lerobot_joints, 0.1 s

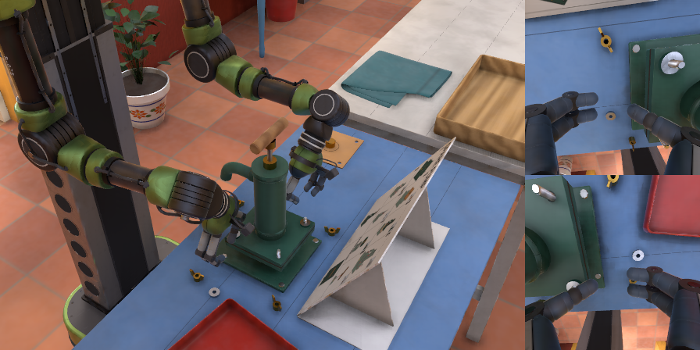R joints -4 -5 100 41 -91 96, 434 -117 847, 0 3 -100, 1 -100 -3, 35, tips 0 -27 129, 12 26 131, -12 26 130. L joints -2 7 86 41 -98 85, 489 128 838, -1 -2 -100, -20 -98 3, 36, tips 0 27 129, 12 -26 131, -12 -26 131. Torso joints 710. Base. Camera 953 -737 1737, -43 64 -64, 84 55 -1
{"right_j1.pos": -4.4, "right_j2.pos": -4.5, "right_j3.pos": 99.8, "right_j4.pos": 41.4, "right_j5.pos": -91.1, "right_j6.pos": 96.4, "right_grip.pos": 28, "right_thumb_x.pos": 0.0, "right_thumb_y.pos": -26.8, "right_thumb_z.pos": 129.1, "right_index_x.pos": 11.5, "right_index_y.pos": 25.8, "right_index_z.pos": 130.9, "right_middle_x.pos": -11.5, "right_middle_y.pos": 25.7, "right_middle_z.pos": 130.4, "left_j1.pos": -2.4, "left_j2.pos": 6.6, "left_j3.pos": 85.7, "left_j4.pos": 41.3, "left_j5.pos": -98.0, "left_j6.pos": 85.0, "left_grip.pos": 28, "left_thumb_x.pos": 0.0, "left_thumb_y.pos": 26.9, "left_thumb_z.pos": 129.3, "left_index_x.pos": 11.5, "left_index_y.pos": -25.8, "left_index_z.pos": 131.0, "left_middle_x.pos": -11.5, "left_middle_y.pos": -26.2, "left_middle_z.pos": 131.1, "t1.pos": 710.3, "forward.pos": 0.0, "left.pos": 0.0, "turn_left.pos": 0.0}

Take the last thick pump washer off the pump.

{"right_j1.pos": -10.5, "right_j2.pos": -5.7, "right_j3.pos": 104.6, "right_j4.pos": 41.9, "right_j5.pos": -89.9, "right_j6.pos": 103.1, "right_grip.pos": 29, "right_thumb_x.pos": 0.0, "right_thumb_y.pos": -26.9, "right_thumb_z.pos": 129.0, "right_index_x.pos": 11.5, "right_index_y.pos": 26.5, "right_index_z.pos": 130.8, "right_middle_x.pos": -11.5, "right_middle_y.pos": 25.8, "right_middle_z.pos": 130.3, "left_j1.pos": -6.1, "left_j2.pos": 12.9, "left_j3.pos": 81.8, "left_j4.pos": 41.4, "left_j5.pos": -93.8, "left_j6.pos": 94.2, "left_grip.pos": 28, "left_thumb_x.pos": 0.0, "left_thumb_y.pos": 26.6, "left_thumb_z.pos": 129.4, "left_index_x.pos": 11.5, "left_index_y.pos": -25.9, "left_index_z.pos": 131.0, "left_middle_x.pos": -11.5, "left_middle_y.pos": -26.3, "left_middle_z.pos": 131.0, "t1.pos": 710.3, "forward.pos": 0.1, "left.pos": -0.2, "turn_left.pos": 0.0}
